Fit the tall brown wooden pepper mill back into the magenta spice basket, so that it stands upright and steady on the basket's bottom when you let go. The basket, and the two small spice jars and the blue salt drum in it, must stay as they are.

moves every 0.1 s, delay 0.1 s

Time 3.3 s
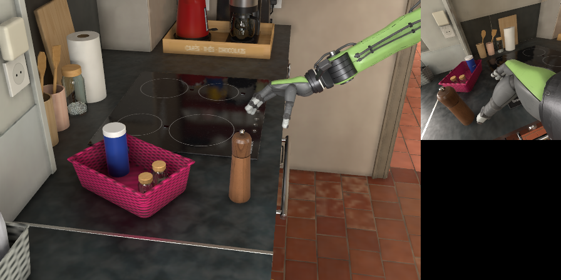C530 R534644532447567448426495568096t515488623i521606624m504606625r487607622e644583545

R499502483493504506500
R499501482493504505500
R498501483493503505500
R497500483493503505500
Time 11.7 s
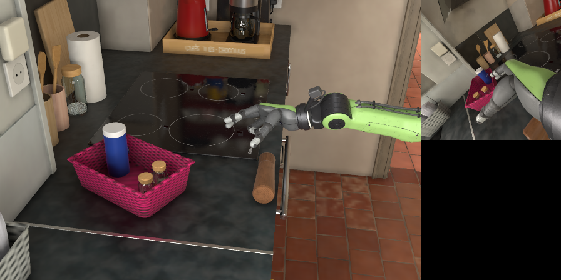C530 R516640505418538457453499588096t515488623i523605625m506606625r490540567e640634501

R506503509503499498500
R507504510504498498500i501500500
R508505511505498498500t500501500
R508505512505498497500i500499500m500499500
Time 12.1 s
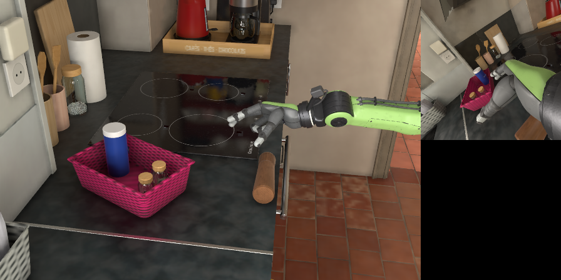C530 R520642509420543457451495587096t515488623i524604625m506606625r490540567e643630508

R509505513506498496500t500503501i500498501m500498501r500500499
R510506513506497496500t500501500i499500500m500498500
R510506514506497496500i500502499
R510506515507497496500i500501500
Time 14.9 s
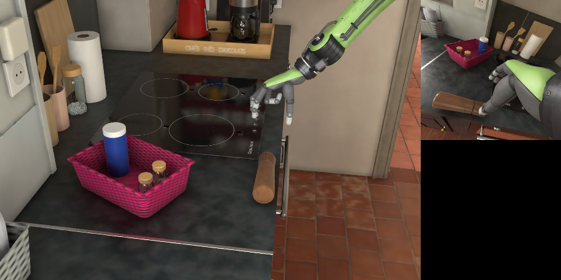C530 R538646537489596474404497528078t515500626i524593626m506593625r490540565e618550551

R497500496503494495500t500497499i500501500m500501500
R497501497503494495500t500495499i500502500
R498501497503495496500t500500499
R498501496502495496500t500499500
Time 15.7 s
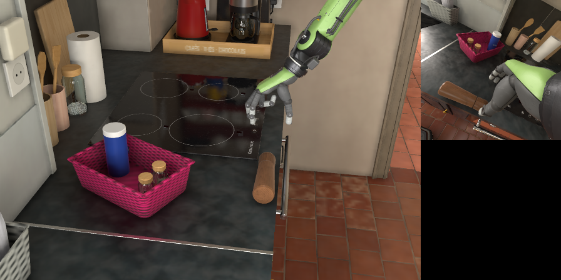C530 R536647534504598480401507515073t515504625i524592626m506591625r490540565e603541547

Rt500496499i500502500m500503500r500500501
hold
Ri500503499
hold
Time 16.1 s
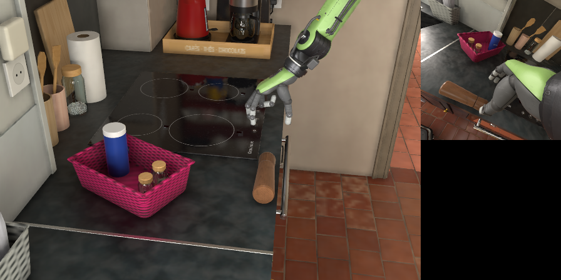C530 R536647534504598480401507515078t515500624i524593626m506594625r490540566e603541547

hold
hold
R500499499
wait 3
R500502500
R500508500e501509500
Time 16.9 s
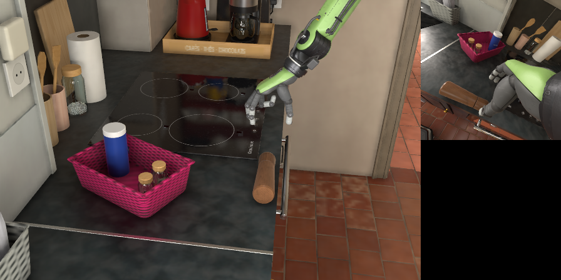C530 R536647534504598480401507515079t515500624i524594625m506594625r490540566e603541547

R500517500e500516500
R499524500e498521499
R499528500e496522499
R499527500e497522499
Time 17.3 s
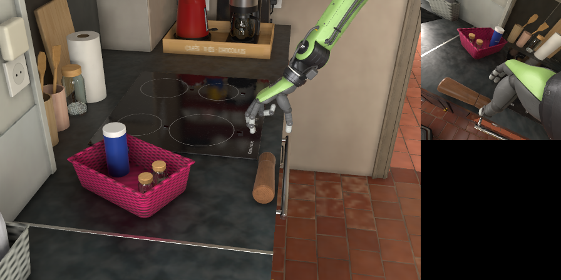C530 R537657534505598480401508515079t515500624i524594625m506594625r490540566e602550547

R499524499e500522500
R498524499e500522500
R499523500e500522500
R498519500e504522501
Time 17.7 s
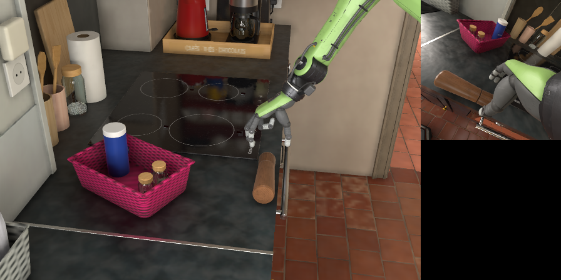C530 R537667534505598480402508515079t515500624i524594625m506594625r490540566e602560547

R498512500e504516501
hold
R501499499
hold
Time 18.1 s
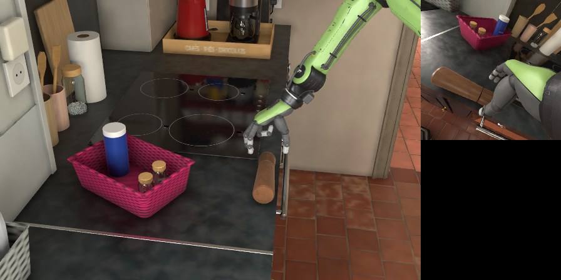C530 R536670534504598480401507515079t515500624i524594625m506594625r490540566e603564547

hold
hold
R500502500
R500509500e500509500
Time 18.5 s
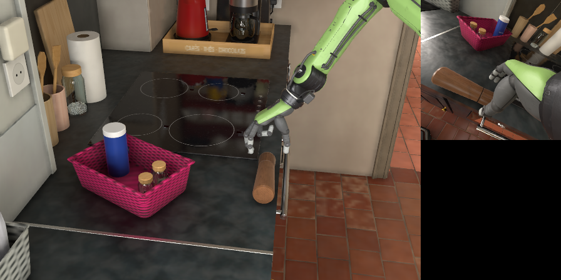C530 R536670534504598480401507515079t515500624i524594625m506594625r490540566e603564547

R500517500e500517500
R500522500e500521500
R499522500e500522500
R499518500e501519500
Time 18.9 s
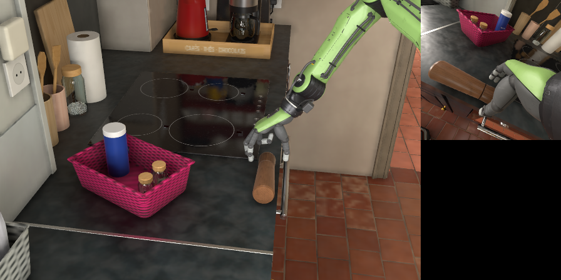C530 R536678534504598480401508515079t515500624i524594625m506594625r490540566e603572547

R500509499e501510500
Re501503500
hold
R500500500
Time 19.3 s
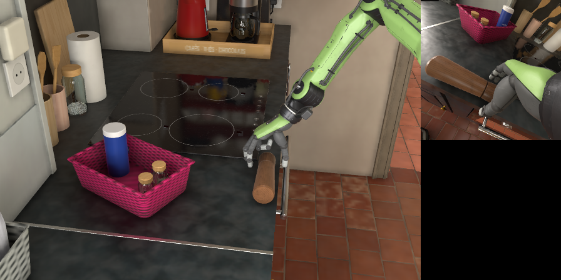C530 R536681534504598480401507515079t515500624i524594625m506594625r490540566e603575547

hold
Rt500503500i500498500m500498500
Rt500505500i500495500m500495500
R500501501t500502500i500499500m500499500
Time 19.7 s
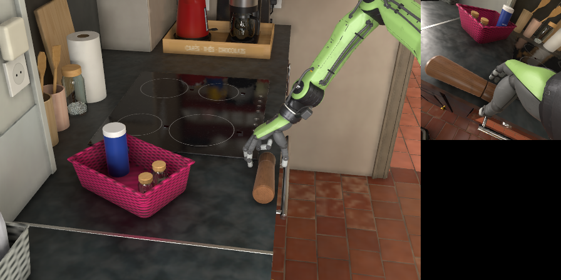C530 R536681534504598480401508515075t515502624i524592625m506592625r490540566e602574547

R500501501500499499500t500508501i500496501m500496500r500500499
R499500502t500505500i500495500m500495500r501500500
Rt500505500i500495500
Rm500496500r500500501
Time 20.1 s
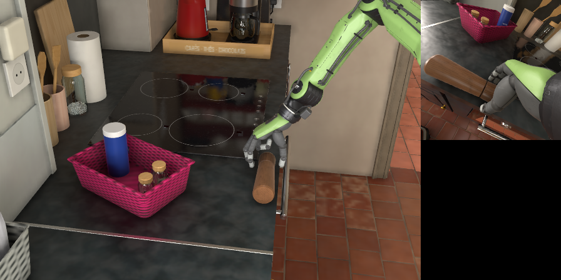C530 R536681535505598480401508514063t515508625i524586626m506587625r490540566e602575547

Rt500504500i500499500m500497500
Rt499500500m500499500
Rt500504500i500497500m500498500r500500499
Rt500504500i500495500m501495500r500500499
hold
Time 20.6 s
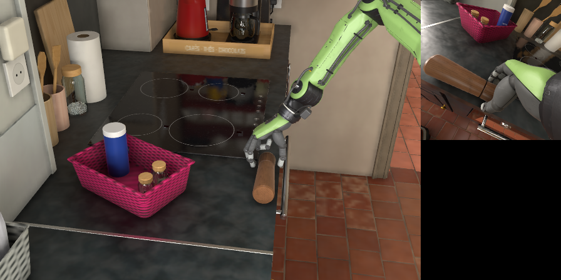C530 R536681535505598480401508514056t515512624i524583625m506583625r490540566e602575547

Rt500504500i500495500m500495500
Rt500504500i500495500m500495500r500500501
Rt500504500i500495500m500495500
Rt500504500i500495500m500495500
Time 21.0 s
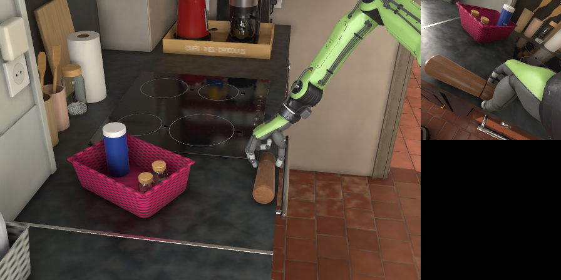C530 R536681535505598480401508514045t515517624i524577626m507576626r490540566e602575547

Rt500504500i500495500m500499500
Rt500499500i500495500
Rt500507499m500496499r500500499
Rt501519496i499491498m500489497r500500497
Rt503531491i499487496m499485495
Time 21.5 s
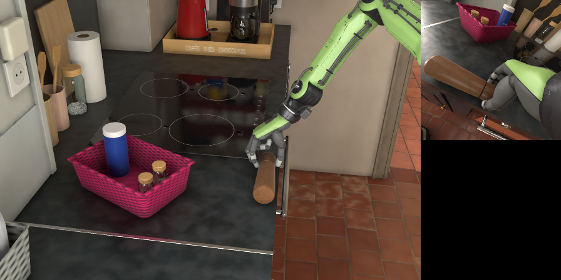C530 R536681535505598480401508514041t515518624i524574626m507575625r490540565e602575547

Rt503532491i498485496m499485495r500500497
Rt503532491i498484496m499484495r500500497
hold
Rr500500497
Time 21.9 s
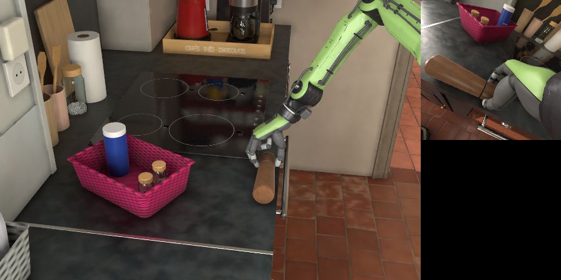C530 R536681534505598480401508514040t515519624i523573625m506574625r490540561e602575547

Rr500500497
hold
R500499500500501501500r500501497
R500498501501501502500
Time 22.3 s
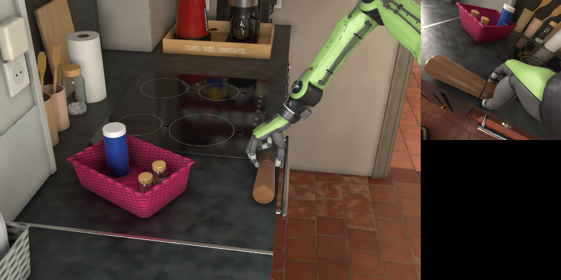C530 R536681534505598480401508514040t515519624i523573625m506574625r490541558e602575547

R500497502503500504500
R500496503504500505500r500501499
R501495503504501506500
R501495503504501507500
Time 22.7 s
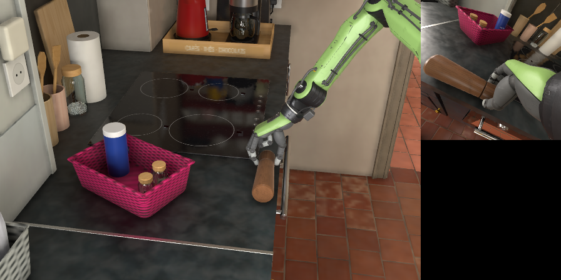C530 R536680536498599485401500515040t515519624i523573625m506574625r490542556e608577549

R500495503504501507500
R500495502505501507500
R500494502506501507500r500501499
R500494501506501507500
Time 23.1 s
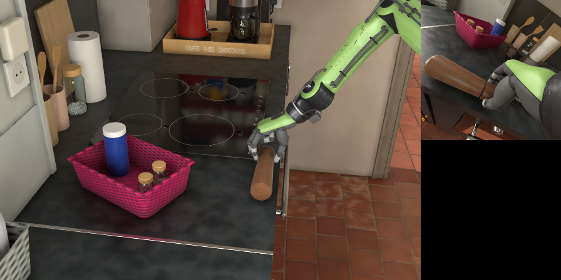C530 R536677537487599492402489516040t515519624i523573625m506574625r490542556e617582550

R500494501506501507500
R500494501506500507500
R499494501505500506500
R498494501505500505500
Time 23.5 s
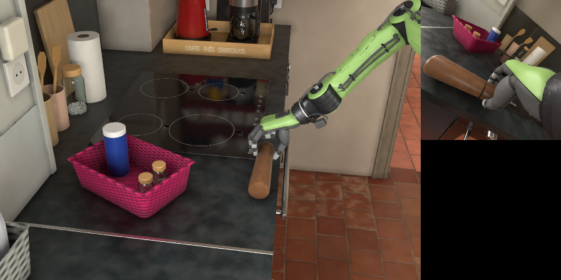C530 R535675538478597501404478515040t515519624i523573625m506574625r490543555e627590551

R499496500504500504500
hold
hold
hold
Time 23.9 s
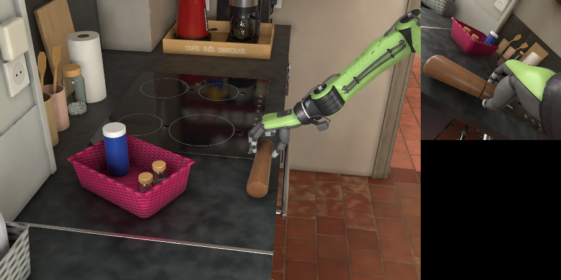C530 R535674538474597505404474514040t515519624i523573625m506574625r490543555e630594551

R498497500502500502500
R498495499504500504500
R498494499505500504500
R497494498505500504500
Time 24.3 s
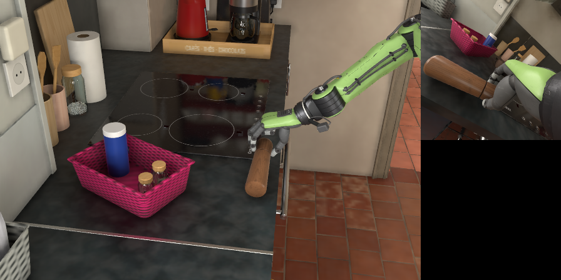C530 R534672538471595510406470513040t515519624i523573625m506574625r490543555e633598550

R496494498506499504500
R496494498506499504500
R496494498506499504500
R496494498507499504500
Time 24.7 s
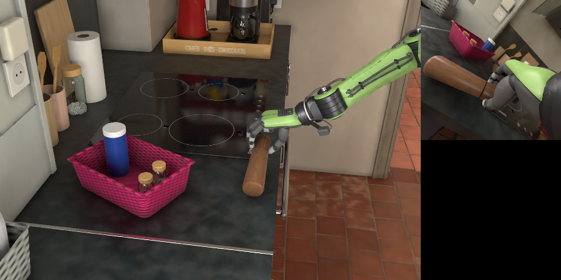C530 R532669538465592518407463508040t515519624i523573625m506574625r490543555e638607549

R495493497507499504500
R494492496507498504500
R494492496507498503500
R495493496507498503500
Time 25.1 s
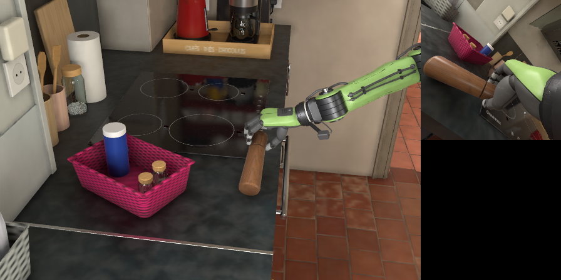C530 R530666537460588527409458502040t515519624i523573625m506574625r490543555e640615546

R494493495508498503500
R494493495508498503500
R494493494508497503500
R494493494508497503500
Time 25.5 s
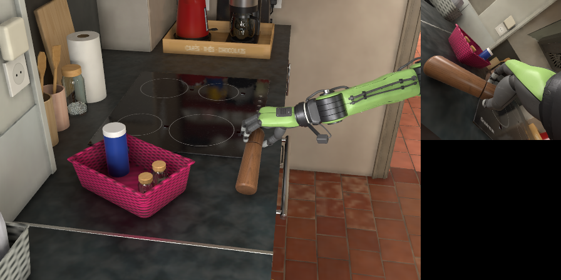C530 R527663535456583535411455493040t515519624i523573625m506574625r490543555e641625543

R494493493508498502500
R494493493508497502500
R494493493508497502500
R494493494509497502500
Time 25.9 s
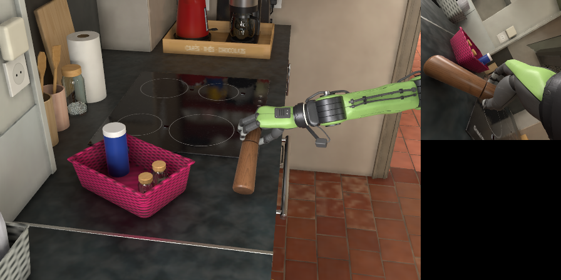C530 R525660533452576543412455484040t515519624i523573625m506574625r490543555e641633539

R494493493509497502500
R494494492508497502500
R494494491508497502500
R494494492509497502500
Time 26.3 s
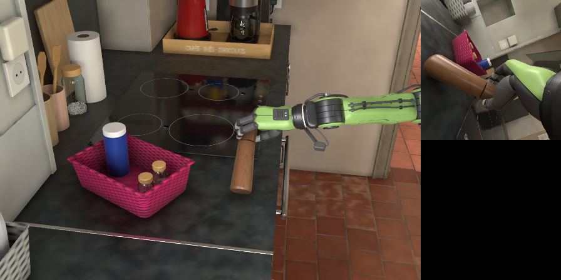C530 R522657529448568552415456472040t515519624i523573625m506574625r490543555e639641534

R494494492509497501500
R495494491509498501500
R495494491508498501500
R495493490508497501500
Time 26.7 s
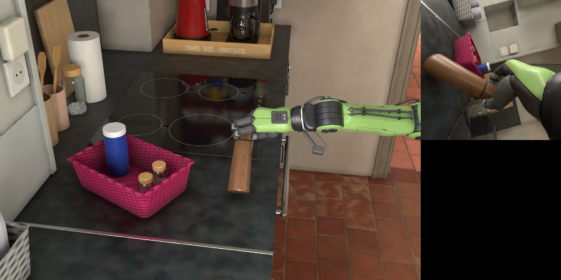C530 R520655526446561557416459465040t515519624i523573625m506574625r490543555e637649528

R495494490509497501500t502532490
R495494491509497501500
R496496491508497501500
R496496490508497501500
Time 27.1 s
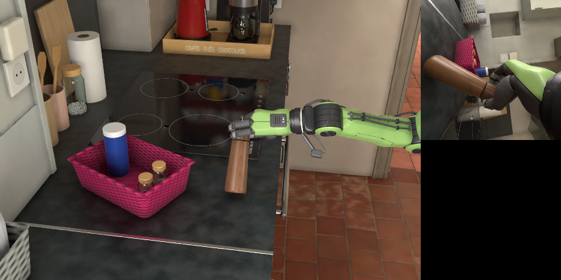C530 R518653523443553562418463456039t514519624i523573625m506574625r490543555e634655522

R496496489508498501500
R496497489508499500500
R496497489508499500500
R496497490508499500500
